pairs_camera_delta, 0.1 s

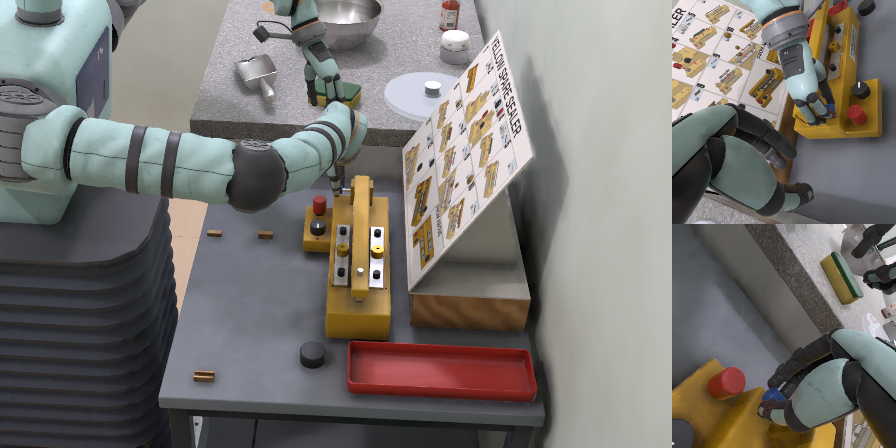R 1 -68 1555, 4 79 61, -1 -61 80, 11, tips 13 27 105, 18 50 105, 3 50 105. L -26 -220 1593, -4 80 60, -68 -46 57, 25, tips 13 -20 104, 18 -58 105, 4 -58 105. Base. Camera 1769, 4 -80 -60

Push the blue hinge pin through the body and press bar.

R: position x=+5 y=+0 z=+0 rotation rx=+0.0 ry=+0.1 rz=+0.0 grip=-11 thumb thumb_x=+1 thumb_y=+9 thumb_z=-2 index index_x=+0 index_y=-6 index_z=-2 middle middle_x=+0 middle_y=-4 middle_z=-1 | L: position x=+0 y=+0 z=+0 grip=-1 thumb thumb_x=+0 thumb_y=+0 thumb_z=+0 index index_x=+0 index_y=+0 index_z=+0 middle middle_x=+0 middle_y=+0 middle_z=+0 | base forward=+0 left=+0 turn_left=+0.0
